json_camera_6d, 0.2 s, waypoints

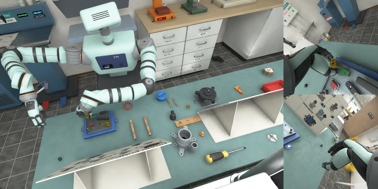R -470 123 732, 8 67 74, 25 70 -66, 35, tips 12 16 105, 18 63 105, 3 63 106. L -307 117 850, 10 67 74, 97 10 -22, 35, tips 12 -16 104, 17 -63 105, 3 -63 105. Base. Camera 738, -8 -67 -74
{"right": {"position": [-0.470, 0.123, 0.732], "rotation": [0.964, -0.241, 0.112, 0.253, 0.704, -0.663], "gripper": 0.035, "thumb": [0.012, 0.016, 0.105], "index": [0.018, 0.063, 0.105], "middle": [0.003, 0.063, 0.106]}, "left": {"position": [-0.307, 0.117, 0.850], "rotation": [0.215, -0.736, 0.642, 0.972, 0.096, -0.216], "gripper": 0.035, "thumb": [0.012, -0.016, 0.104], "index": [0.017, -0.063, 0.105], "middle": [0.003, -0.063, 0.105]}, "base": [0.000, 0.000, 0.000]}

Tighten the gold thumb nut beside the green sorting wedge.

{"right": {"position": [-0.470, 0.123, 0.732], "rotation": [0.964, -0.241, 0.112, 0.253, 0.704, -0.663], "gripper": 0.035, "thumb": [0.013, 0.015, 0.105], "index": [0.018, 0.063, 0.105], "middle": [0.003, 0.064, 0.106]}, "left": {"position": [-0.308, 0.117, 0.851], "rotation": [-0.208, -0.713, 0.670, 0.974, -0.214, 0.074], "gripper": 0.035, "thumb": [0.012, -0.016, 0.104], "index": [0.017, -0.062, 0.105], "middle": [0.003, -0.063, 0.105]}, "base": [0.000, 0.000, 0.000]}
